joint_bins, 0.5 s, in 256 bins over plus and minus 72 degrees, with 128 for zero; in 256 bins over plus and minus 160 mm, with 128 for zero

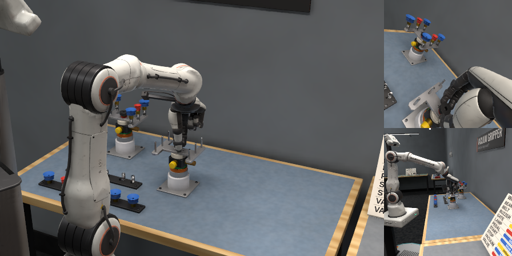R joints -20 0 110 13 45 -52, 547 260 164, -1 0 -100, 70 71 -1, 19, tips 21 45 177, 34 86 178, 9 84 177, -15 61 79, -32 59 72. Torso joints 405. Camera -455 -955 917, 60 69 -41, 76 -65 1

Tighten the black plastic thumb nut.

118 123 133 87 117 203 8 128 128 128 128 128 128 128 128 128 128 128 128 128 128 128 128
